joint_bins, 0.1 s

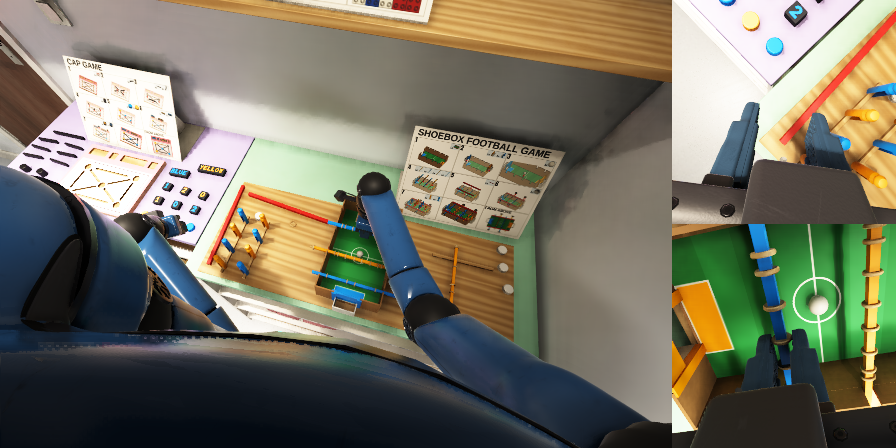R joints -31 25 67 0 -92 122, 513 47 107, 0 0 -100, -100 1 0, 15. L joints 58 -7 119 11 -84 -20, 328 537 196, 40 30 -87, 60 -80 0, 40. Torso joints 802. Base. Camera 92 17 909, 46 13 -88, 28 -96 0

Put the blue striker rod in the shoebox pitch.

128 128 124 128 132 128 0 128 128 128 128 128 128 109 128 128 128 128
